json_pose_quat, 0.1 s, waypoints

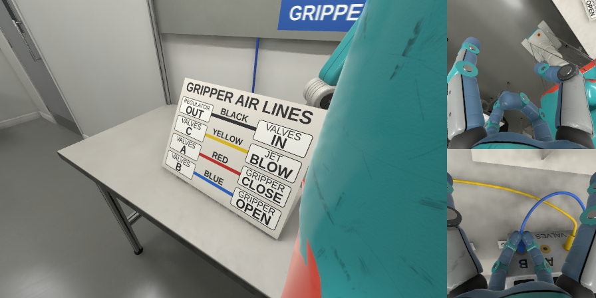R 179 -593 50, 9 -7 -99, 72 -69 11, 90, tips 0 -95 109, 95 0 109, 0 8 123, -8 0 124. L 415 49 604, 0 0 -100, 0 -100 0, 50, tips 0 32 123, 73 0 123, 0 -32 123, 17 0 79. Base. Head -57 35. Camera 124 -72 412, 44 -69 -58, -84 -54 0
{"right": {"position": [0.179, -0.593, 0.050], "rotation": [0.051, 0.919, 0.391, 0.026], "gripper": 0.090, "thumb": [0.000, -0.095, 0.109], "index": [0.095, 0.000, 0.109], "middle": [0.000, 0.008, 0.123], "ring": [-0.008, 0.000, 0.124]}, "left": {"position": [0.415, 0.049, 0.604], "rotation": [0.001, 1.000, -0.001, -0.001], "gripper": 0.050, "thumb": [0.000, 0.032, 0.123], "index": [0.073, 0.000, 0.123], "middle": [0.000, -0.032, 0.123], "ring": [0.017, 0.000, 0.079]}, "base": [0.000, 0.000, 0.000], "head": [-0.999, 0.618]}

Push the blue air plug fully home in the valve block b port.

{"right": {"position": [0.178, -0.590, 0.051], "rotation": [0.055, 0.920, 0.388, 0.023], "gripper": 0.076, "thumb": [0.000, -0.095, 0.108], "index": [0.095, 0.000, 0.110], "middle": [0.000, 0.005, 0.122], "ring": [-0.006, 0.000, 0.123]}, "left": {"position": [0.415, 0.047, 0.604], "rotation": [0.000, 1.000, 0.000, 0.000], "middle": [0.000, -0.031, 0.123]}, "base": [0.001, 0.000, 0.000], "head": [-0.991, 0.618]}
